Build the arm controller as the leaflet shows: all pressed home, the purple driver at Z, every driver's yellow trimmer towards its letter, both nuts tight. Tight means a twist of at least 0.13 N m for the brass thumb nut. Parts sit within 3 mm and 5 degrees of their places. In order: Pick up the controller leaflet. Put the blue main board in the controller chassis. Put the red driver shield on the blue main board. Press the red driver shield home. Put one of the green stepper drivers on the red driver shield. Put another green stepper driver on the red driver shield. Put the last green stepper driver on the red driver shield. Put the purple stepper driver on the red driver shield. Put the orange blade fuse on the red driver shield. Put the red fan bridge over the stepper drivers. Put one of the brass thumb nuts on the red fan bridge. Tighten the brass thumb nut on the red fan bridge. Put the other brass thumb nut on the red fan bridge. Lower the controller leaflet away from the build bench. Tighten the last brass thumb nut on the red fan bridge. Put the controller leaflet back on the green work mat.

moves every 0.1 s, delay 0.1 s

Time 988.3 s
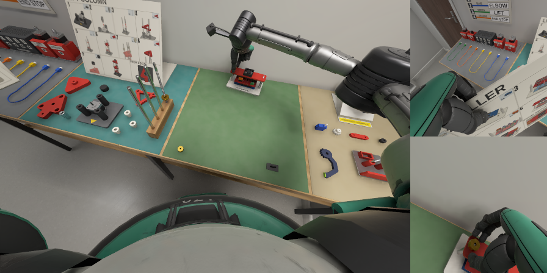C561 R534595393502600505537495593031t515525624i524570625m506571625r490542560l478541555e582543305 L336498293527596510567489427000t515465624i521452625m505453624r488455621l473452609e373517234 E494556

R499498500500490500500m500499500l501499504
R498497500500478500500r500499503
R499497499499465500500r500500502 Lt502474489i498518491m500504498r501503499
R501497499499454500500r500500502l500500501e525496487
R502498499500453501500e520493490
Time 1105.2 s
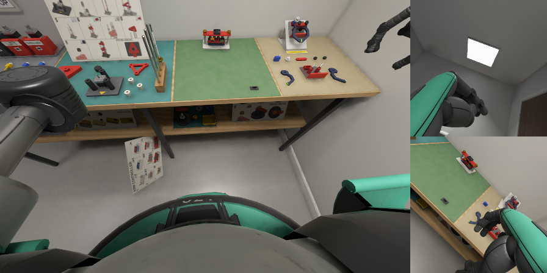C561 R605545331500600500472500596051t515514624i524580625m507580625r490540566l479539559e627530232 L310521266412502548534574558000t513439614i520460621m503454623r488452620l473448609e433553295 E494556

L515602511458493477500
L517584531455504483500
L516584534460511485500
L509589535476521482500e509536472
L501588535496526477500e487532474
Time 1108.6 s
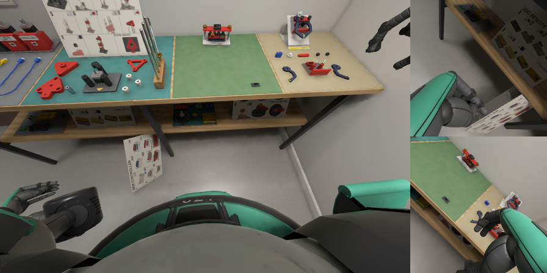C562 R605545329500600500472500596051t515514624i524580625m507580625r490540566l479539559e627527229 L346648274551561561586465463000t513439614i520460621m503454623r488452620l473448609e423595249 E494556

R500524501e498513497 L500525500e502527494
R500525500e497515496 L500525500500500500500e501526495
R500523500e497516497 L500523500e501526496
R500520500e497516498 L500521499e501526497
R500520500e497517499 L500520499e501526499
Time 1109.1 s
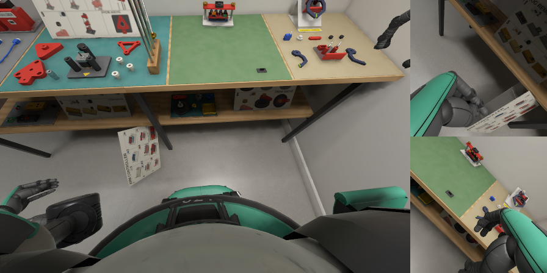C565 R606545324500600499472501596051t515514624i524580625m507580625r490540566l479539559e626521222 L347648268551561560586464463000t513439614i520460621m503454623r488452620l473448609e424597241 E494556

R500521500e497518499 L500520500e501526499
R500522500e497518499 L500521500499500500500e501526498
R500520500e497518500 L500520500e501526499
R500520500e496518500 L500520500e501526499
R500520501e496518500 L500520500e501526499
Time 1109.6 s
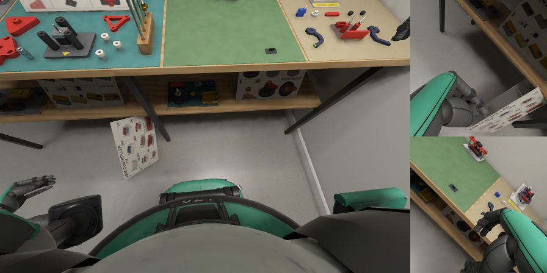C569 R606543318500600499472501596051t515514624i524580625m507580625r490540566l479539559e625517216 L347645262551562560586464463000t513439614i520460621m503454623r488452620l473448609e425597234 E494556

R500521500e496518500 L500521499e500526498
R500520500499500500500e496518500 L500520499e500526499
R500520500e495519500 L500520500e501526499
R500520500e495520500 L500519500e501526499
R500520500e495520499 L500520500e501526498
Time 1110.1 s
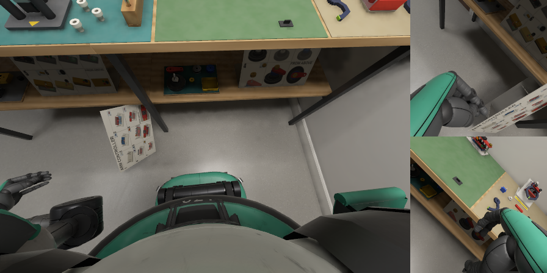C573 R607539311500600498473502596051t515514624i524580625m507580625r490540566l479539559e623512208 L348641256552562559586464463000t513439614i520460621m503454623r488452620l473448609e426596227 E494556

R500519500e495520500 L500519500e500526499
R500518500e494521500 L500519500e500526499
R500520500e494521500 L500520500e500527498
R500520500e494522500 L500520500e500527498
R500519500e494523500 L500519500e500527498
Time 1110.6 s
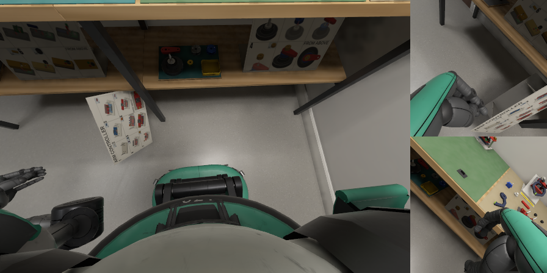C577 R608534303500600498473502596051t515514624i524580625m507580625r490540566l479539559e621508201 L349636249552562559586464463000t513439614i520460621m503454623r488452620l473448609e427594219 E494556

R500519499e493523500 L500519501e500527497
R501520499500500500500e493524500 L500520500e501527496
R500518499e493525500 L500519500e500526495
R500515499501500500500e493525501 L500516501501500500500e500526494
R500512499e494525502 L500512501e500525494
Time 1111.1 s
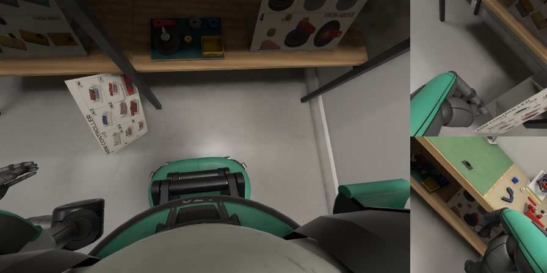C582 R609527294500600499473501596051t515514624i524580625m507580625r490540566l479539559e617504192 L349629242552562559585464462000t513439614i520460621m503454623r488452620l473448609e428591209 E494556

R500507499e496518502 L500508501e500517493
R500502498e498508500 L500503501501500500500e500506493
R501499498 L500500500e500499496
R501500499500500501500 Le500498498
hold
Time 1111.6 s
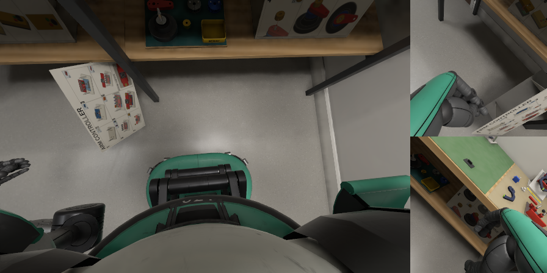C584 R609522291500600500473500596051t515514624i524580625m507580625r490540566l479539559e616503190 L350625240552561560585465462000t513439614i520460621m503454623r488452620l473448609e429590204 E494556

R500502501500500500500
hold
L502503504t503508504i500496501m501497500r499494502l499496501
L504507510t502528509i502478505m500482503r498480503l498483502
L507514518t499546511i502463506m499472503r499469502l499473501
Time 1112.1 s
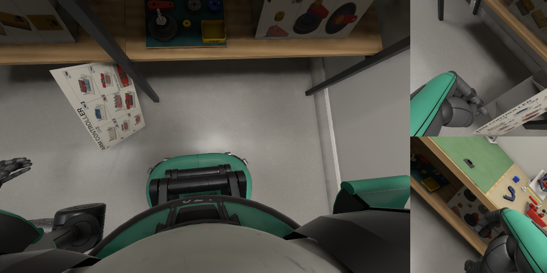C584 R609522291500600500473500596051t515514624i524580625m507580625r490540566l479539559e616503190 L350626242552561560585465462000t513439613i520459620m504451623r487444622l471442611e430590205 E494556

L510521526t501547512i502462506m498467503r501476500l501473499
L512524531501500500500t501545512i501464506m500477502r501488499
L513524533t503523501i499483499m502487499r500492499l501492498
L514524534500499500500
L514524533
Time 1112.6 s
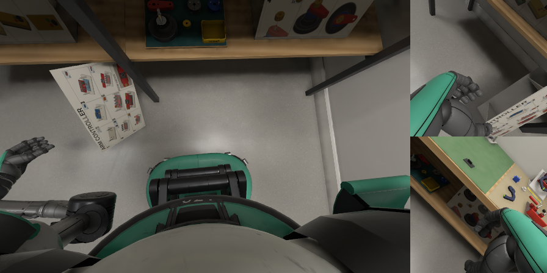C584 R609522291500600500473500596051t515514624i524580625m507580625r490540566l479539559e616503190 L357639259552560560585465461056t515488625i521418625m504417625r487417622l472414609e435592212 E494556

L513524533r500499500
L513525532
L513524529500500500500e507501518
L514523526
L514521522e506500507
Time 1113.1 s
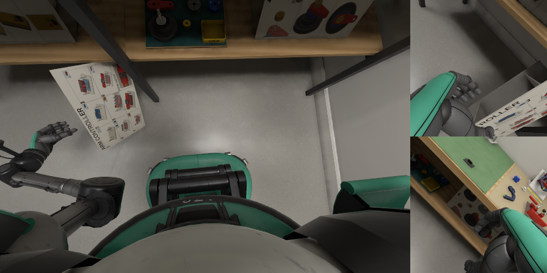C584 R609522291500600500473500596051t515514624i524580625m507580625r490540566l479539559e616503190 L364652275552560561585464462059t515491624i521416625m504416625r487416622l472413609e439593221 E494556

L514518518e505500498
L514517516e503500495
L514518516e502500495
L513517517e501500496
L513516517e500501497
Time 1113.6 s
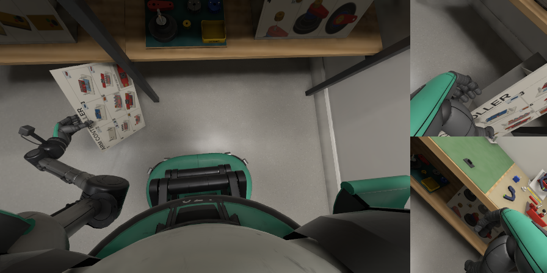C584 R609523291500600500474500596051t515514624i524580625m507580625r490540566l479539559e616503190 L372662285552560560585465462059t515491624i521416625m504416625r487416622l472413609e440593220 E494556

L511513513e500500499
L508509509
L504505505
hold
hold
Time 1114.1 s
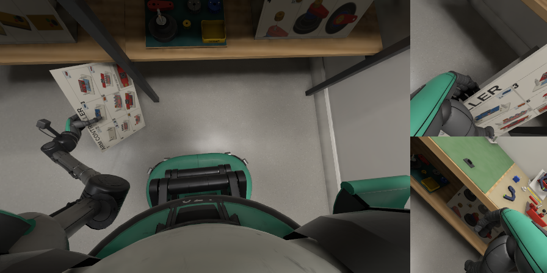C584 R609523291500600500473500596051t515514624i524580625m507580625r490540566l479539559e616503190 L375666290552560561585465462059t515491624i521416625m504416625r487416622l472413609e440593220 E494556

hold
L501500501t500498500i500501500m500501500r500501500l500503500
L502501502t500494500i500505500m500505500r500505500l500506500e499500496
Ll500506500e499500495
Lt500495500i500505500m500505500r500505500l500506500
L500500500t500496500i500505500m500505500r500505500l500507500
Lt500496500i500505500m500505500r500505500l500506500
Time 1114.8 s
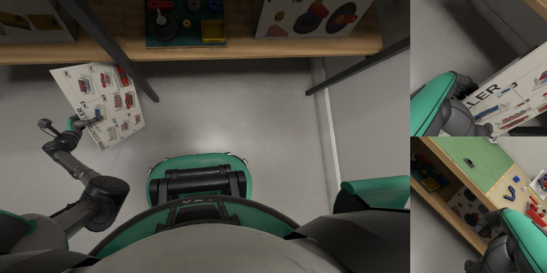C584 R609523291500600500473500596051t515514624i524580625m507580625r490540566l479539559e616503190 L376666290552560561585465462047t515484624i521422625m504422625r487421622l472422609e440593219 E494556

Lt500496500i500505500m500505500r500505500l500506500
Lt500496500i500505500m500505500r500505500l500506500
L500499498497500500500t500496500i500505500m500505500r500505500l500505500
L500499496494500500500t500496500i500505500m500505500r500505500l500505500e500500492
L501500494491500500500t500496500i500505500m500505500r500505500l500505500
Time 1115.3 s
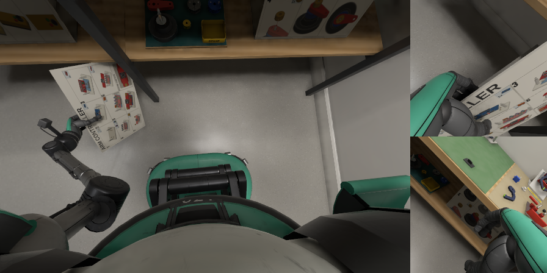C584 R609522291500600500473500596051t515514624i524580625m507580625r490540566l479539559e616503190 L376666290552562559585463463033t515478624i521430625m504430625r487430622l472431609e440593217 E494556

L500500491488500500500t500495500i500505500m500505500r500505500l500505500
L500500490487500500500t500495500i500505500m500505500r500505500l500505500
L501499490487500501500t499495500i500505500m500505500r500505500l500505500
L501497490487500501500t499495500i500505500m500505500r500506500l500505500e499500493
L501494491487500500500t500495500i500505500m500505500r500506500l501500500e494499488
